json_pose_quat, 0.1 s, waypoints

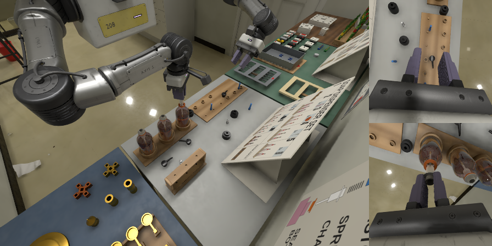R 424 -27 191, 0 0 -100, 50 -87 0, 14. L 470 270 206, -5 -70 -71, -100 7 0, 32. Base. Camera 789 -329 608, -47 41 -78, 69 73 -3
{"right": {"position": [0.424, -0.027, 0.191], "rotation": [0.001, -0.966, -0.258, -0.003], "gripper": 0.014}, "left": {"position": [0.470, 0.270, 0.206], "rotation": [0.279, 0.631, -0.675, 0.261], "gripper": 0.032}, "base": [0.000, 0.000, 0.000]}

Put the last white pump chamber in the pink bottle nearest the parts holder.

{"right": {"position": [0.425, -0.027, 0.180], "rotation": [0.000, -0.966, -0.259, -0.002], "gripper": 0.010}, "left": {"rotation": [0.277, 0.633, -0.674, 0.261]}}
